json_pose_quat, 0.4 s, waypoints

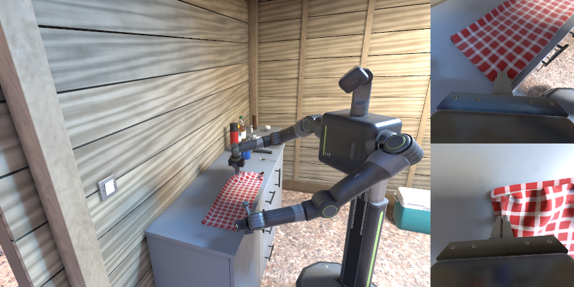R 350 -674 20, -12 -12 -99, -71 71 0, 2. L 604 -144 18, 5 -75 -66, -99 4 -11, 0. Camera 1047 769 830, -33 -88 -34, -93 37 -6
{"right": {"position": [0.350, -0.674, 0.020], "rotation": [0.080, 0.382, -0.920, 0.032], "gripper": 0.002}, "left": {"position": [0.604, -0.144, 0.018], "rotation": [0.258, 0.615, -0.672, 0.320], "gripper": 0.000}}

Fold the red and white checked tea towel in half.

{"right": {"position": [0.355, -0.684, 0.027], "rotation": [0.080, 0.382, -0.920, 0.033], "gripper": 0.000}, "left": {"position": [0.603, -0.143, 0.015], "rotation": [0.256, 0.617, -0.673, 0.317]}}
